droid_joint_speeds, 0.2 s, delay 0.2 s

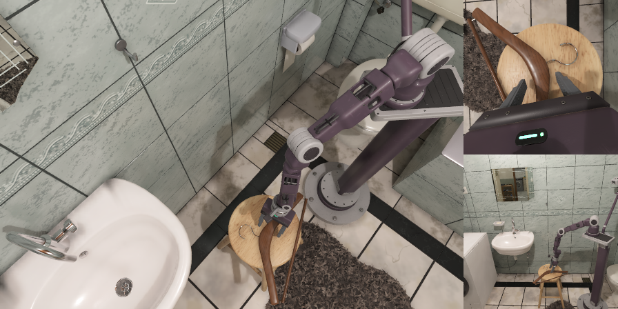R joints -26 112 20 61 32 -11 -73, 439 259 488, 19 28 -94, 83 -55 0, 72. Camera 559 467 1658, 1 -41 -91, -100 5 -3

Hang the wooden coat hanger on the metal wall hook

[-0.06, 0.09, -0.06, -0.18, 0.02, 0.09, 0.05, 0.34]
